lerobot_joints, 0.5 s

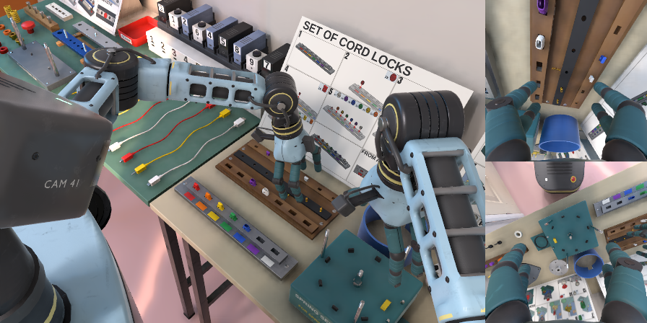R joints 89 1 -73 72 -96 106 161, 471 56 249, 0 0 -100, 0 100 0, 112, tips 19 -66 131, 19 66 131, -19 66 131, -19 -66 131. L joints 60 67 -73 93 -93 66 59, 510 329 62, 17 -23 -96, 80 59 0, 81, tips 18 47 131, 19 -50 131, -19 -49 131, -19 49 131. Torso joints 679. Base. Camera 158 -196 791, 26 63 -73, 92 -40 -2
{"right_j1.pos": 89.0, "right_j2.pos": 0.9, "right_j3.pos": -73.1, "right_j4.pos": 72.5, "right_j5.pos": -96.3, "right_j6.pos": 105.7, "right_j7.pos": 160.6, "right_grip.pos": 100, "right_thumb_x.pos": 18.6, "right_thumb_y.pos": -65.8, "right_thumb_z.pos": 131.2, "right_index_x.pos": 18.6, "right_index_y.pos": 65.7, "right_index_z.pos": 131.2, "right_middle_x.pos": -18.6, "right_middle_y.pos": 65.7, "right_middle_z.pos": 131.2, "right_ring_x.pos": -18.6, "right_ring_y.pos": -65.7, "right_ring_z.pos": 131.2, "left_j1.pos": 60.5, "left_j2.pos": 67.4, "left_j3.pos": -72.5, "left_j4.pos": 92.9, "left_j5.pos": -92.9, "left_j6.pos": 66.2, "left_j7.pos": 58.6, "left_grip.pos": 72, "left_thumb_x.pos": 18.2, "left_thumb_y.pos": 47.5, "left_thumb_z.pos": 130.7, "left_index_x.pos": 18.6, "left_index_y.pos": -49.7, "left_index_z.pos": 131.2, "left_middle_x.pos": -18.6, "left_middle_y.pos": -48.5, "left_middle_z.pos": 130.9, "left_ring_x.pos": -18.6, "left_ring_y.pos": 48.9, "left_ring_z.pos": 131.0, "t1.pos": 679.2, "forward.pos": 0.0, "left.pos": 0.0, "turn_left.pos": 0.0}

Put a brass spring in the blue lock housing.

{"right_j1.pos": 89.0, "right_j2.pos": 0.9, "right_j3.pos": -73.1, "right_j4.pos": 72.5, "right_j5.pos": -96.3, "right_j6.pos": 105.7, "right_j7.pos": 160.6, "right_grip.pos": 100, "right_thumb_x.pos": 18.6, "right_thumb_y.pos": -65.8, "right_thumb_z.pos": 131.2, "right_index_x.pos": 18.6, "right_index_y.pos": 65.7, "right_index_z.pos": 131.2, "right_middle_x.pos": -18.6, "right_middle_y.pos": 65.7, "right_middle_z.pos": 131.2, "right_ring_x.pos": -18.6, "right_ring_y.pos": -65.7, "right_ring_z.pos": 131.2, "left_j1.pos": 61.0, "left_j2.pos": 65.2, "left_j3.pos": -73.9, "left_j4.pos": 94.5, "left_j5.pos": -102.3, "left_j6.pos": 68.9, "left_j7.pos": 87.9, "left_grip.pos": 32, "left_thumb_x.pos": 18.3, "left_thumb_y.pos": 24.3, "left_thumb_z.pos": 109.5, "left_index_x.pos": 18.6, "left_index_y.pos": -26.0, "left_index_z.pos": 111.2, "left_middle_x.pos": -18.6, "left_middle_y.pos": -26.1, "left_middle_z.pos": 110.2, "left_ring_x.pos": -18.6, "left_ring_y.pos": 25.4, "left_ring_z.pos": 110.3, "t1.pos": 679.2, "forward.pos": -0.1, "left.pos": 0.0, "turn_left.pos": 0.0}
